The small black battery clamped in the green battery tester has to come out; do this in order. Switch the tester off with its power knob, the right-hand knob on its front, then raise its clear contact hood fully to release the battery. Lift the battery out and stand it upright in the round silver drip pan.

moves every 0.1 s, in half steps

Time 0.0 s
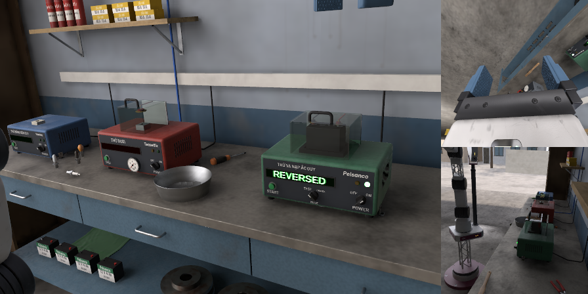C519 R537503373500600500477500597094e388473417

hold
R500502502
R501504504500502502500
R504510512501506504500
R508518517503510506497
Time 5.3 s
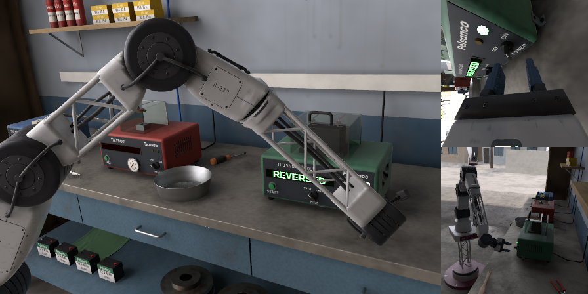C519 R590641499514535592560571463041e469517439

hold
hold
hold
R501500506500500500497
R502500512
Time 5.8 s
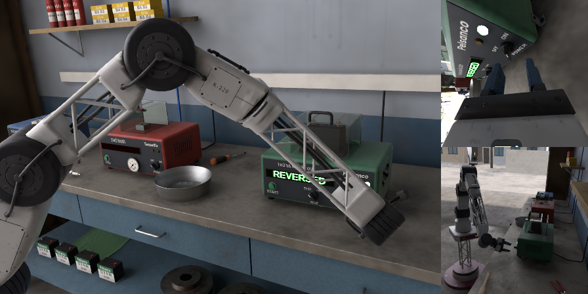C519 R590641499515535592560571463041e468517439

R501498524
R500498532
R501500538
R505502534500500500488
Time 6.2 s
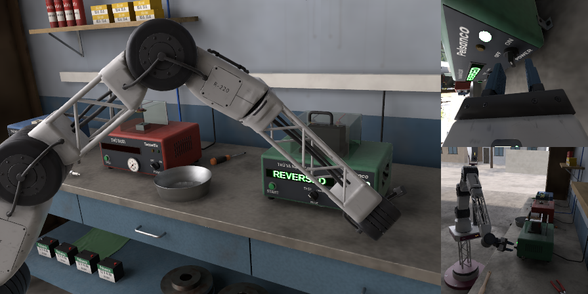C519 R590641504515535592560571463038e469518442

R506502525
R502500516
hold
R500500502
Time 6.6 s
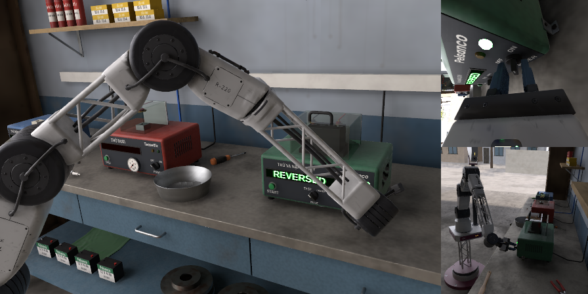C519 R591641509515535592560571463026e469518444

hold
hold
hold
R500500500500500500493
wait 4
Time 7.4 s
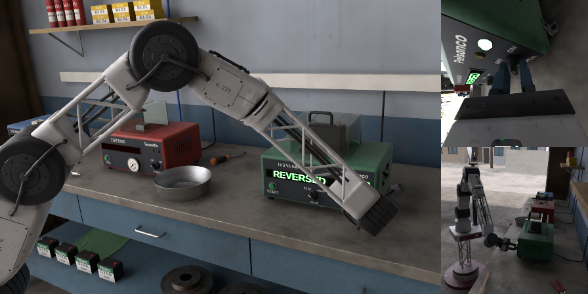C519 R591641509515535592560571463019e469518444

R500500500500500500493
hold
R500500500500500500496
hold
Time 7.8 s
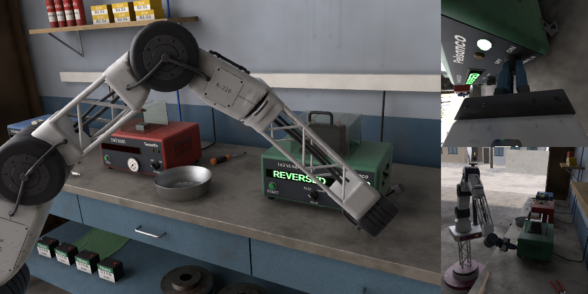C519 R591642509515535592560571463009e469518444

R500498500500500500497
hold
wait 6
R500498500500500498500
R498498500497500496500
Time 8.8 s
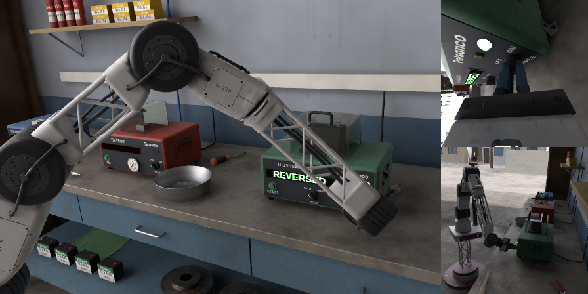C519 R591642509515536592561570463009e469518444

R500498500497500494500
R500498500495500491500
R500500500492500487500
R500500500490500483500
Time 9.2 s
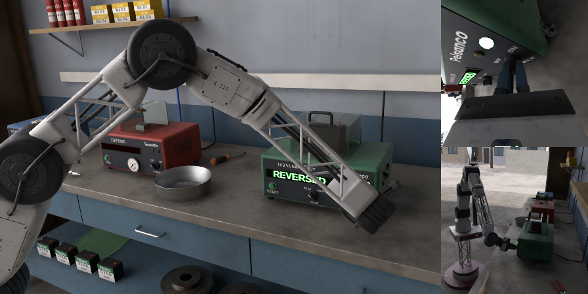C519 R591642509518539591566564460009e468517445

R500500500487500480500
R500500500486500476500
R500500500484500474500
R500500500484500472500
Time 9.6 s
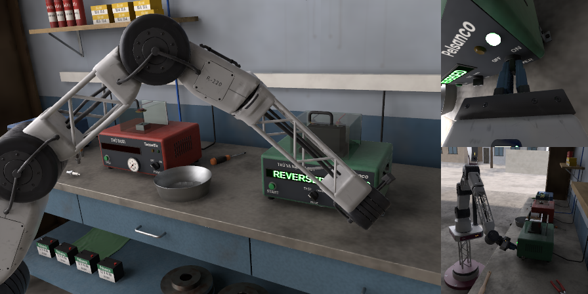C519 R591642509524544587574549455009e465515445

R500500500484500472500
R500500500482500472500
R500500500482500472500
R500500502482500472500
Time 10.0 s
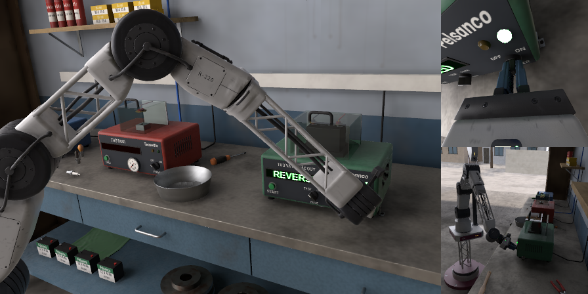C519 R592642509535548580583524450009e461513446

R500500500482500472500
R500500500482500472500
R502500500482500472500e487488506
R502500500482500472500
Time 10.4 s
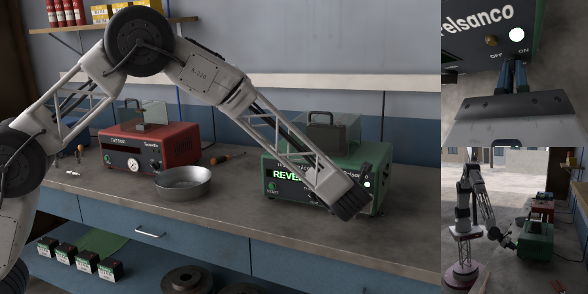C519 R592642509545550574585500448009e457511447

R502500500482500472500
R500500500482500472500
R500500500482500472500
R502500498482500472500
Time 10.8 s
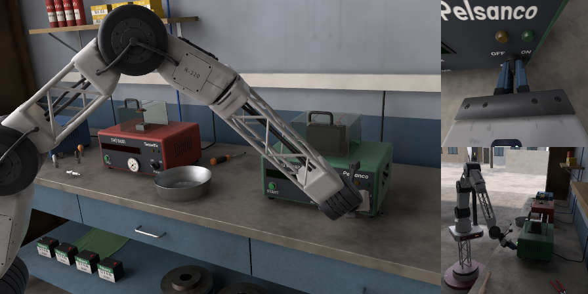C519 R592642508555548568583476450009e454510448

R502500498482500472500
R502500498482500472500
R502498498482500472500
R500498498482500472500
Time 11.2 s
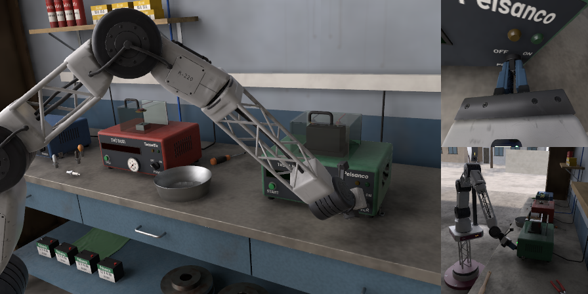C519 R593642508564545563577456453009e450512449

R502498498484500474500
R502500500485500476500
R500500500487500478500
R500500500489500481500
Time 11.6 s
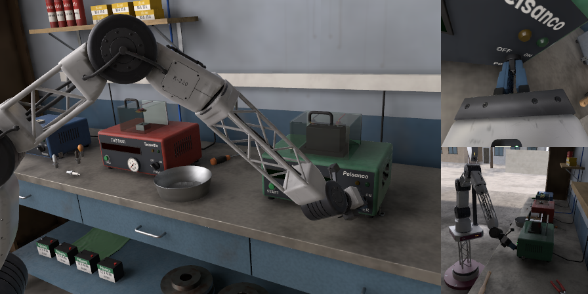C519 R593642508572538558566436460009e447514450

R500500500492500485500
R500500500492500489500
R500502500495500493500
R500502500497500496500
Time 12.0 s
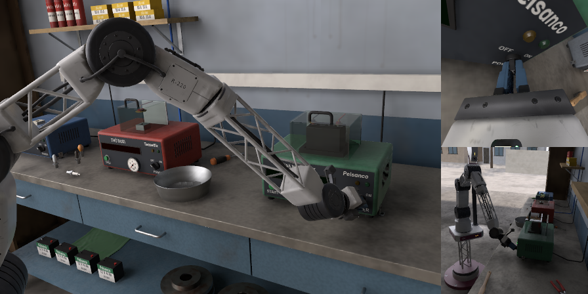C519 R593642508575536556561430463009e446515450

hold
hold
R500502500500500500523
hold
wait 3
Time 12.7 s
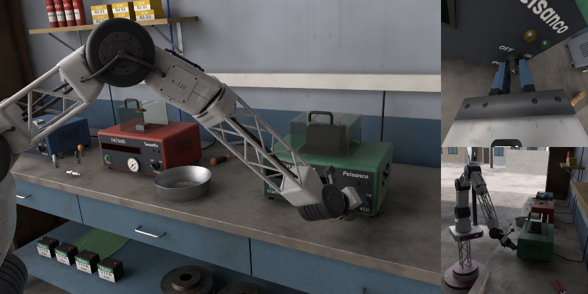C519 R593642508575535556561430463028e446516450

hold
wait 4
R500502500
hold
hold
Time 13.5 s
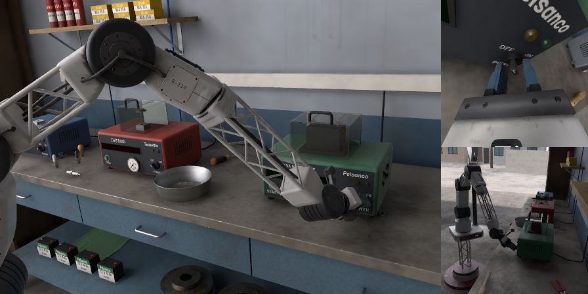C519 R593642508575535556561430463032e447516450

hold
R496498499
R491494495
R484488490
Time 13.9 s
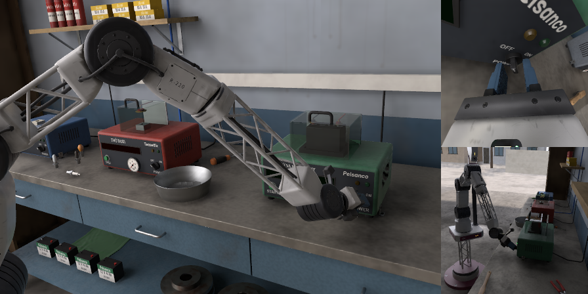C519 R592641507575535556561430463032e446515450

R478482485
R469470484
R464460485
R456450488498496498500
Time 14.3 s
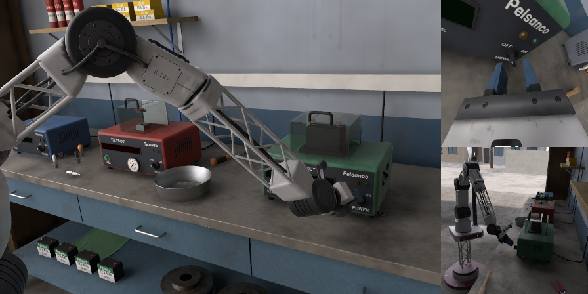C519 R585634504575535556561430463032e439510448

R452436491493492495500
R453422496491488491500
R454412500486484490500
R455408508484478486500
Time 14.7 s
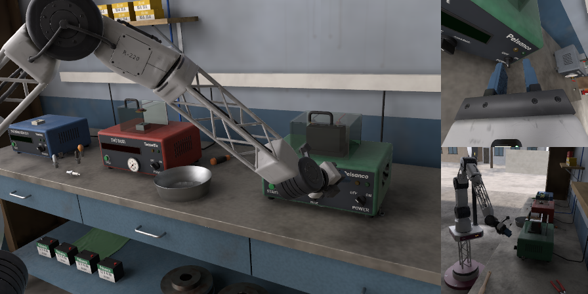C519 R575618504572535560559423475032e425501444

R458410516482476484500
R465414523482476484500
R471422526482474484500
R478424529481474482500
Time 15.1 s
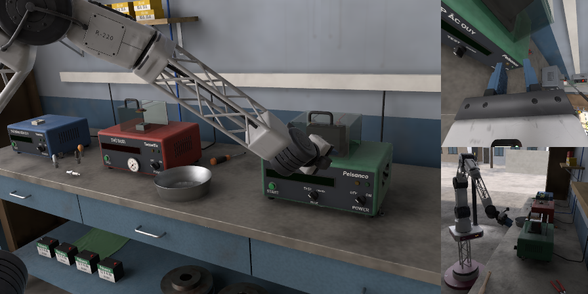C519 R568602508565535567553415493032e413493441

R480428533479474483500
R481430539479474483500
R484436543481474482500
R486436544482474484500
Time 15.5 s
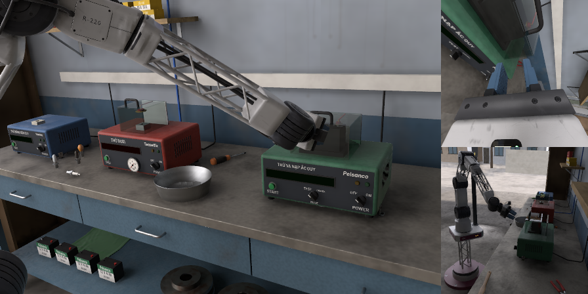C519 R564586517556538574539409517032e407488441

R489438548482476484500
R493444553482478484500
R502456558484480486500
R510472557488484490500
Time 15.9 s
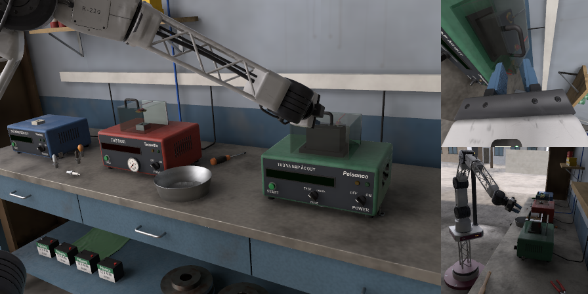C519 R563575528549542577525409534032e406486443

R516486556493490495500
R519502546498496498500
R519504534
R513506522
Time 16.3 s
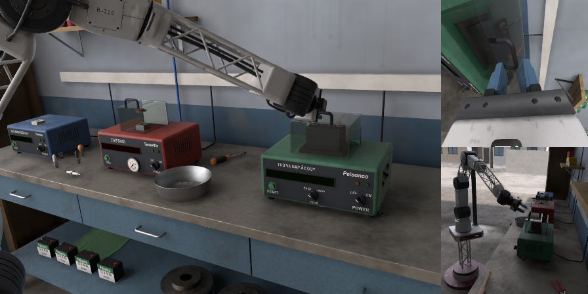C519 R567575537547542577522409536032e410487447

R508504513
R503500506
hold
hold
R503504504
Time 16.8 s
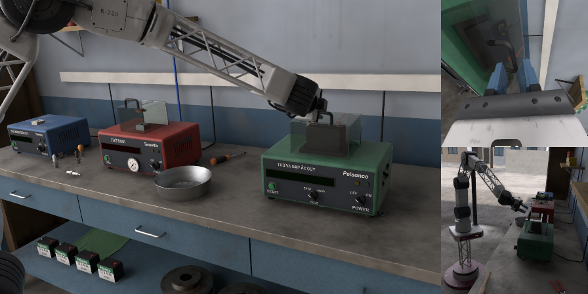C519 R567575538547542578522409536032e412488447

R505508509500500500496
R509512519
R514514526
R519518532
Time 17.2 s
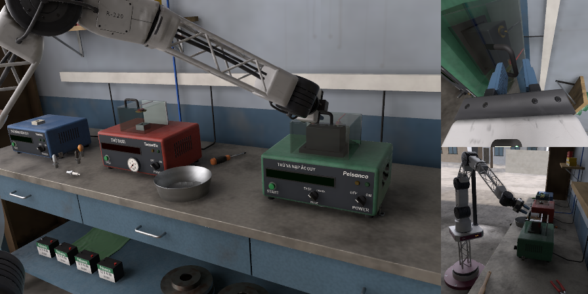C519 R569578542547542578522409536028e415489449

R519518532500500500496
R514514524
R508510515
R503504508
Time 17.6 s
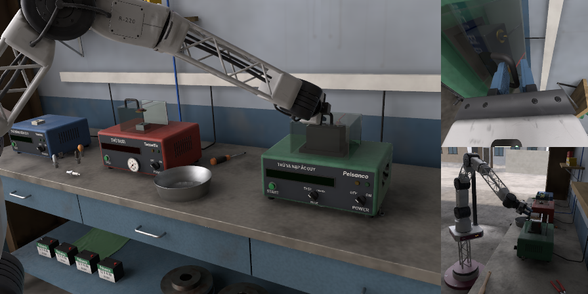C519 R572580546547542577522409536024e419492452

hold
R500500500
R500500500500500500496
hold
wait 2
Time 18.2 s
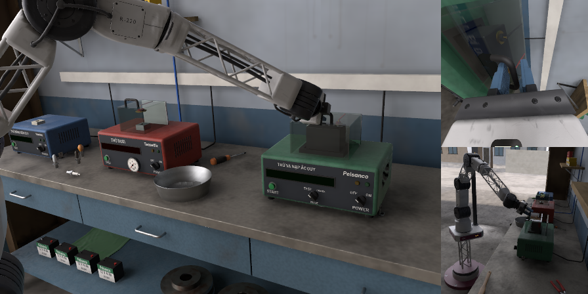C519 R572581547547542578522409536024e419492453

hold
R500500498500500500496
hold
R500500500500500500496
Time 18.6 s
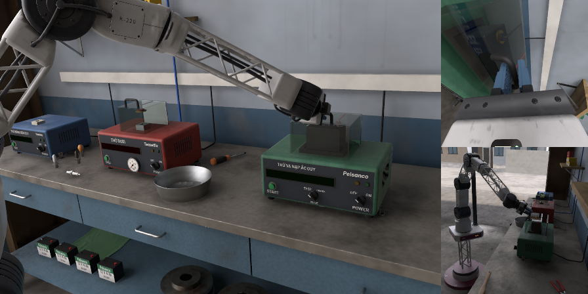C519 R572581547547542578522409536016e419492453

hold
R500500500500500500497
hold
R500500500500500498497
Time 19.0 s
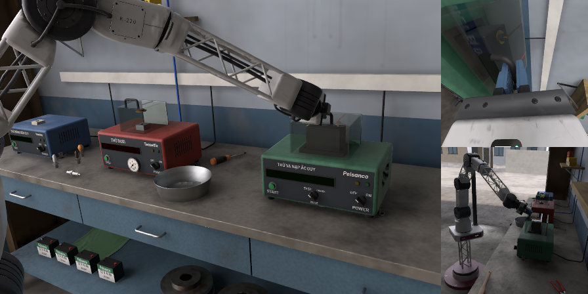C519 R572581547547542578523409536011e419492453

hold
hold
R502498502496498499500
R502494502494498501500
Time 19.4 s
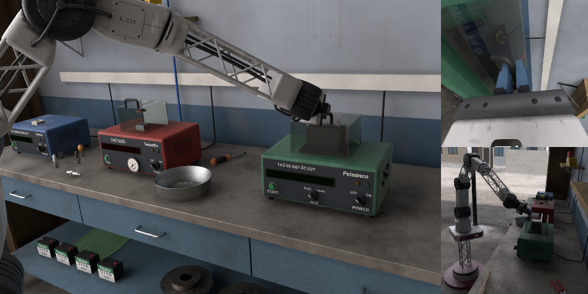C519 R572581547547543577523410536010e419492453

R503490504
R505488503496498499500
R503492504496498499500
R502496502
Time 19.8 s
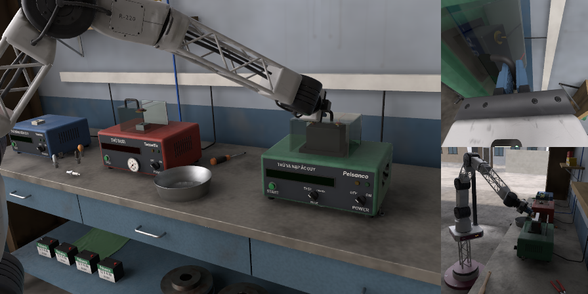C519 R572579547546546576525411538010e419491453

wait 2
R502498502
R502496502498498498500
R504490501494498499500
R505486503492498501500
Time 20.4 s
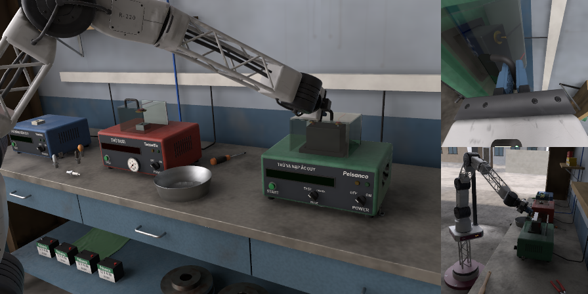C519 R572578547546547575526412540010e419490453

R505480505490496503500
R507478507488496504500
R510472511486498504500
R512470512485496506500
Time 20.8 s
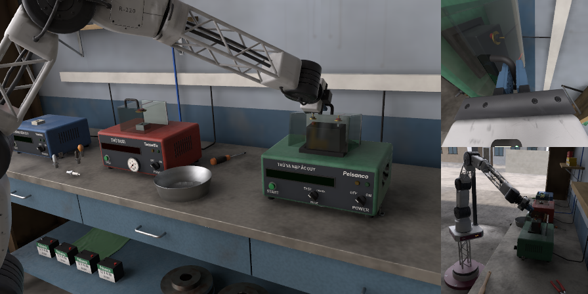C519 R573574549544555571530416546010e419488454

R512468516483496508500
R515468522483496508500
R516468526481496509500
R518470528481496509500
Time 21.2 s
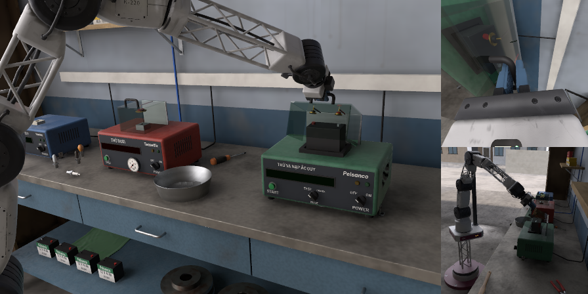C519 R575568552539566564536425556010e421487456

R518474530481496509500
R520478527481496509500
R520480529481496509500
R521484531481496511500
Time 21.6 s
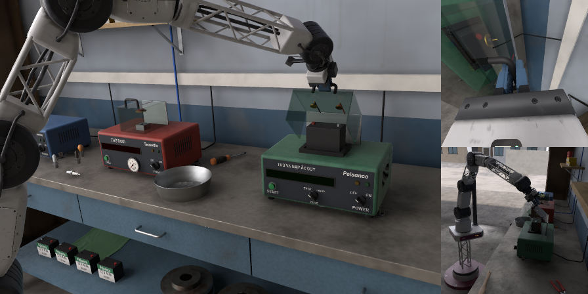C519 R579562557534577554542436565010e425489461

R519486534481494511500
R519488534481494511500
R519490534483496508500
R518492530485496508500
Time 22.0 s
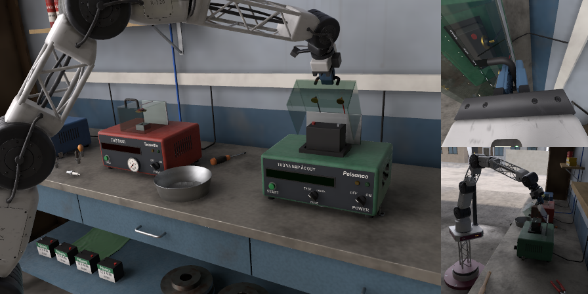C519 R582558563528585545546447572010e432494467

R516494526487494508500
R513496522489494508500
R513496518491494505500
R510498515493494505500
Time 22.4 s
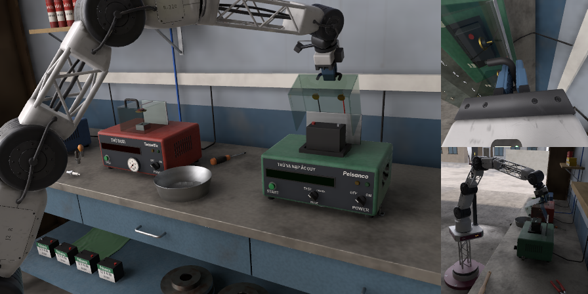C519 R585557568523591536549458576010e438498472

R508500511
R505502507498494502500
R503502506
hold
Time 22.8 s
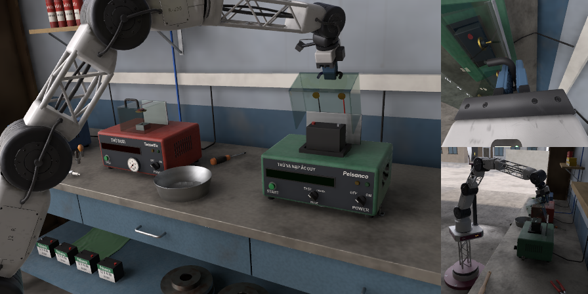C519 R586556569521592533549461578010e440500474

hold
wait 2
R503502504500494500500
R503502506498494502500
R505502507496496503500
